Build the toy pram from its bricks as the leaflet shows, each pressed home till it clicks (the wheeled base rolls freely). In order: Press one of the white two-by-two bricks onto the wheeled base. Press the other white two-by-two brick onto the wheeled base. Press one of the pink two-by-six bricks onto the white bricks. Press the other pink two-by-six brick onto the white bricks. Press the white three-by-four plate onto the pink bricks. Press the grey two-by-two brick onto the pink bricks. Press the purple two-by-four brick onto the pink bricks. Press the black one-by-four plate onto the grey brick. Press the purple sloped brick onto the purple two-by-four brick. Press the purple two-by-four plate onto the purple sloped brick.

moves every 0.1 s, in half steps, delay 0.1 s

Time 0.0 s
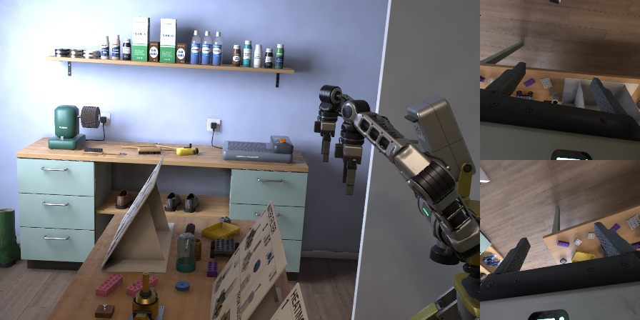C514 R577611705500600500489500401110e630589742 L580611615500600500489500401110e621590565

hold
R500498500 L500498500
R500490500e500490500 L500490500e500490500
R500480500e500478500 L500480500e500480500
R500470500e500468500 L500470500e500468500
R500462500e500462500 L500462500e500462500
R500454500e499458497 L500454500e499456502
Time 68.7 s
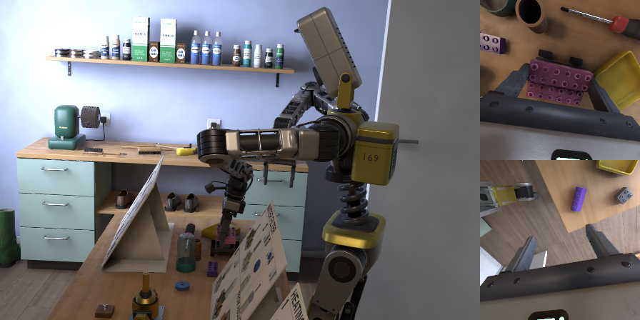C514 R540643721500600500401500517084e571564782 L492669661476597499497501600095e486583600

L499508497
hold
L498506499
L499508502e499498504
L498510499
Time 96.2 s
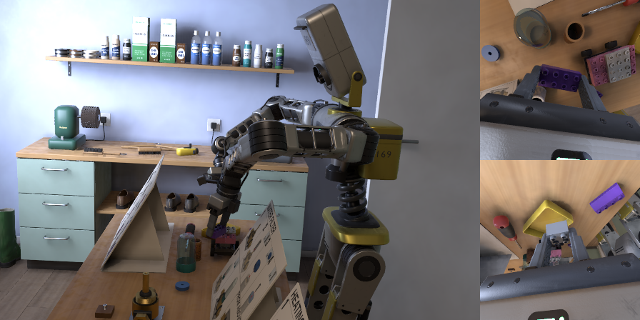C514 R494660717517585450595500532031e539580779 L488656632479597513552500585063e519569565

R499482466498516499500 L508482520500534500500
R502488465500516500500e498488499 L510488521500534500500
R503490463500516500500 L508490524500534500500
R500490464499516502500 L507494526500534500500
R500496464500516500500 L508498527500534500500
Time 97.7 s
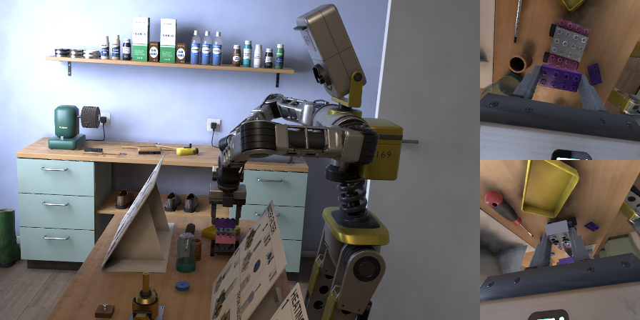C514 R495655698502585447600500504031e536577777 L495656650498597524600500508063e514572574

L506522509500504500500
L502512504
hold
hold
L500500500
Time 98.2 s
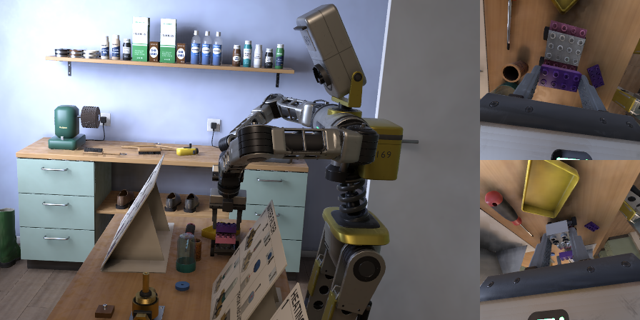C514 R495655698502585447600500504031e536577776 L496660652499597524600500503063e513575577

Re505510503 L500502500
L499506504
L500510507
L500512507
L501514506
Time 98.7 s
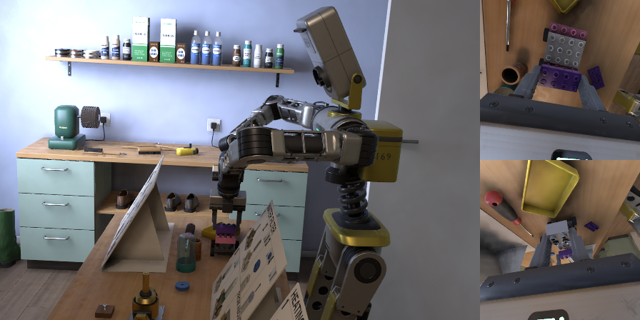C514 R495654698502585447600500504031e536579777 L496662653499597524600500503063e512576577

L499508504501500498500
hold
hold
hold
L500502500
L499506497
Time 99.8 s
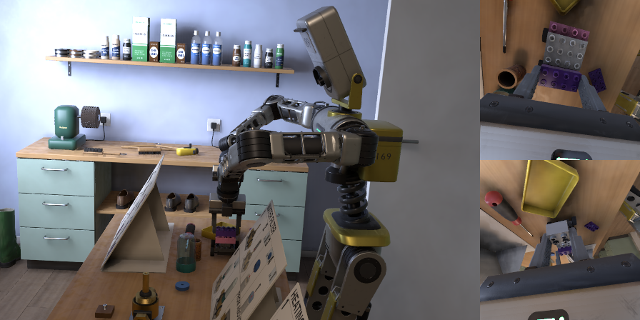C514 R495654698502585447600500504031e536579777 L496664654499597525600500503063e512578578

L498514499
L499518497
L501520496
L501524496
L501526496
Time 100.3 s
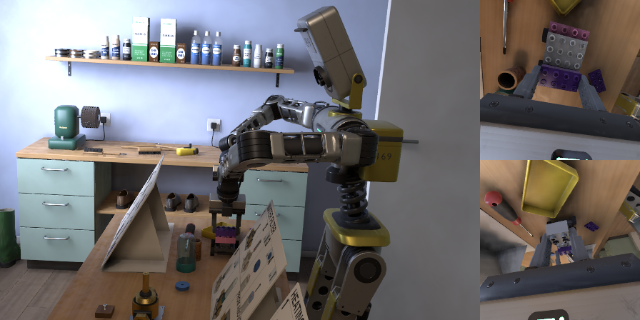C514 R495654698502585447600500504031e536579777 L496664655499597526600500503063e512579578

L500530493496500499500
L500532493
hold
hold
hold
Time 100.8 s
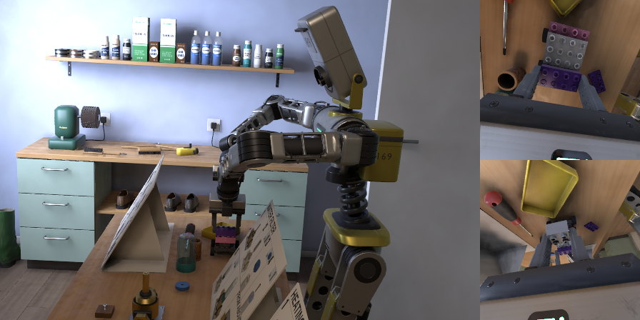C514 R495654698502585447600500504031e536579777 L496665655499597526600500503063e512579578

L499526490
L499520490
L500512493
L499506494
L501502496
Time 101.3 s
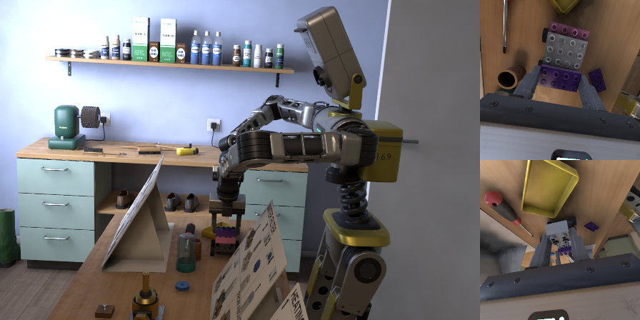C514 R495655698502585447600500504031e536579777 L496664654499597525600500503063e512579578

L499498497
L500496500
hold
hold
hold
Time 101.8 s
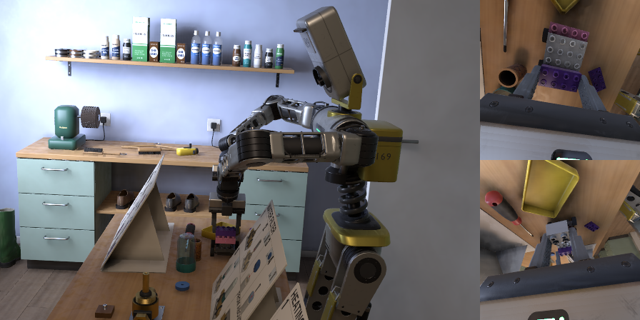C514 R495654698502585447600500504031e536579777 L496664654500597524600500503063e512578578

hold
L502502501
L502504501
L502506501
hold
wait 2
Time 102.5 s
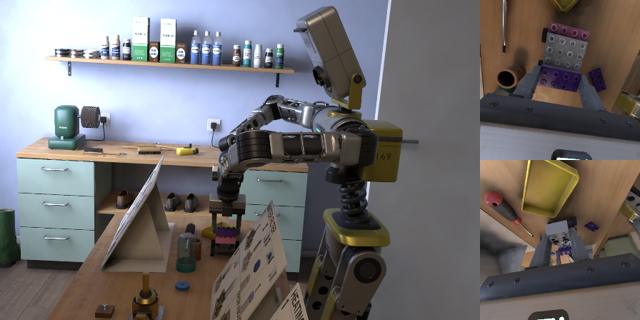C514 R495654698502585447600500504031e536579777 L496665654500597524600500503063e512579578

L500504500
L500508500
L500512500
L500516500
L500520500
L499522497
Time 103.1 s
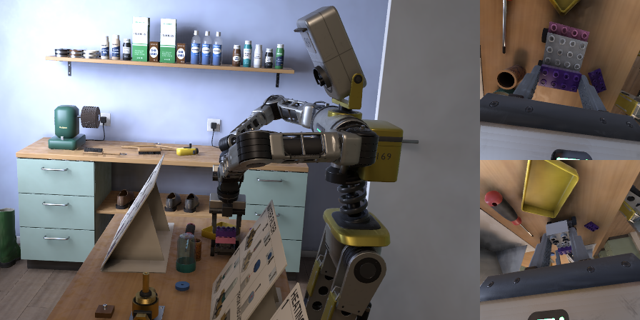C514 R495654698502585447600500504031e536579777 L496665654499597525600500503063e512579579

L501524496
L501526496
L501524498
L501526496
hold
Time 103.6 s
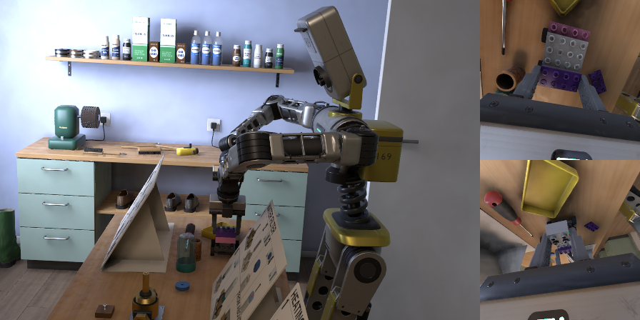C514 R495654698502585447600500504031e536579777 L496666655499597525600500503063e512580579

hold
hold
R499504487 L502522494
R498506474500502500500 L502518494
R499508461 L502514494
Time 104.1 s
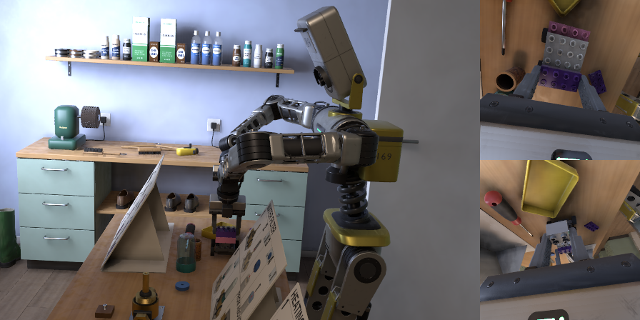C514 R495655697502585447600500504031e536579776 L496666655499597525600500503063e512580579

R501508452 L501512496
R501510448 L501510496
R499510447500502500500
R499512447 L501510498
R499516451499502502500
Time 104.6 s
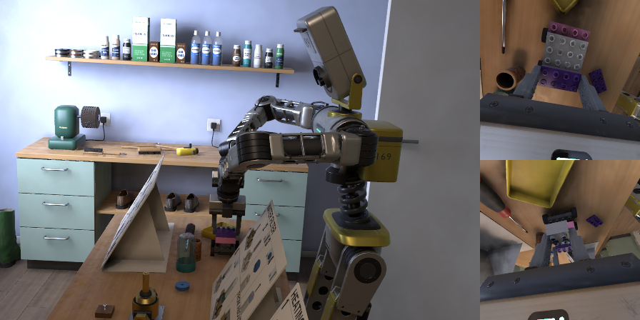C514 R495657685502585448600500503031e527579770 L496666654499597524600500503063e512579579

R499518458e467500466
R499516466
R498512474
R499510483
hold
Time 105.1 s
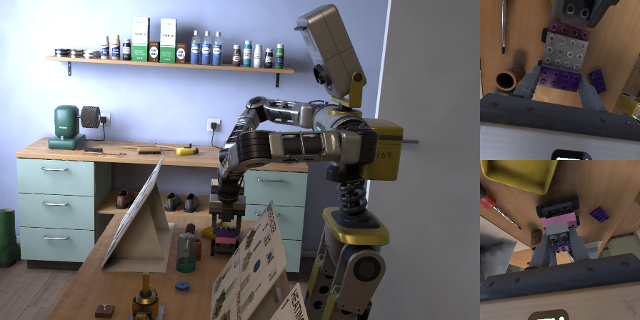C514 R495661674501585447600501502031e519580762 L496666655499597524600500503063e512579579

hold
hold
hold
R499506497
R499510494503500499500
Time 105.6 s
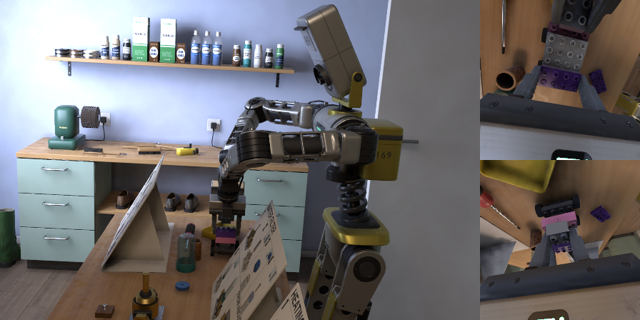C514 R495661673500585447600501502031e518580761 L496666655499597524600500503063e512579579

R498512492
R498510492
hold
hold
hold
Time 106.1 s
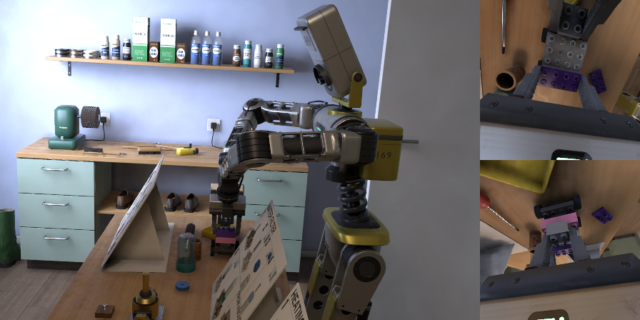C514 R495664671501585448600500502031e516581759 L496666655499597524600500503063e512579579

R500502500
hold
R500504500
R500504500
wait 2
R502502501
hold
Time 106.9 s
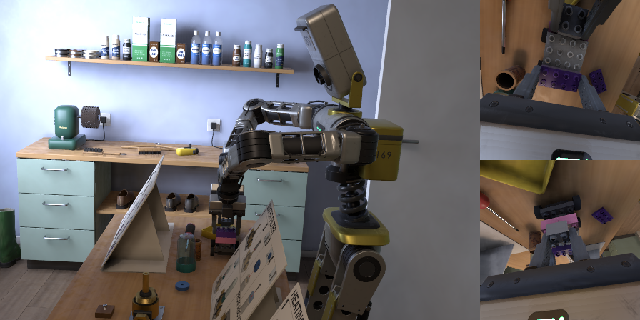C514 R495664671501585448600501502031e516581759 L496666655499597524600500503063e512579579

R502502501
hold
hold
hold
R500504500
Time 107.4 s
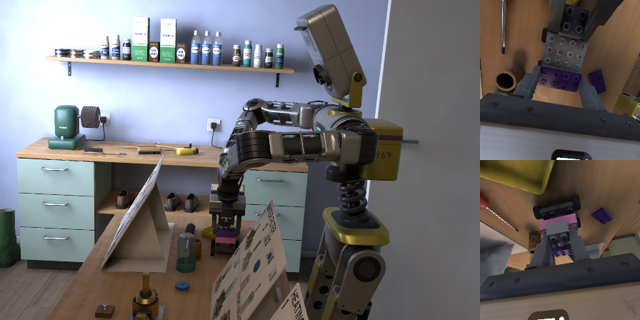C514 R495664671500585448600501502031e516581759 L496666655499597524600500503063e512579579

R500506500
R500508500
R500512500
R500512500
R500512500
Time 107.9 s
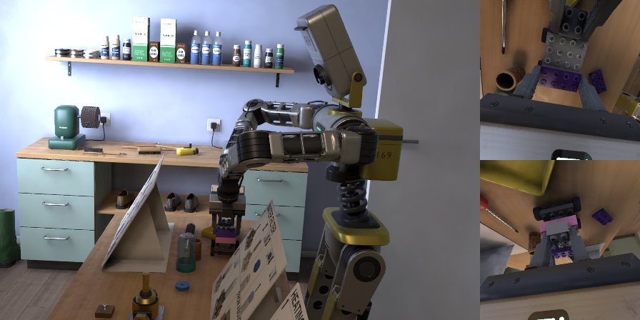C514 R495665671500585448600501502031e516582759 L496666655499597524600500503063e512579579

R500512500
hold
hold
R499506502
R499502502501500498517
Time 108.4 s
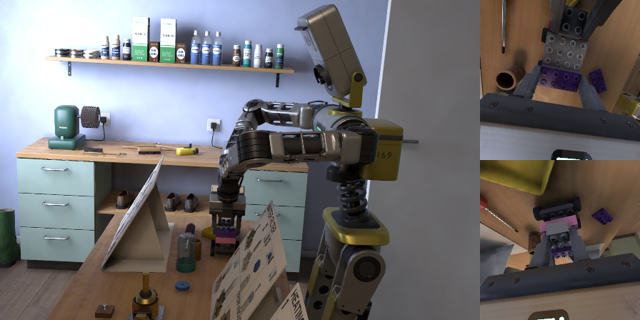C514 R495665671500585448600501502031e516582759 L496666654499597524600500503063e512579579

hold
hold
hold
hold
hold
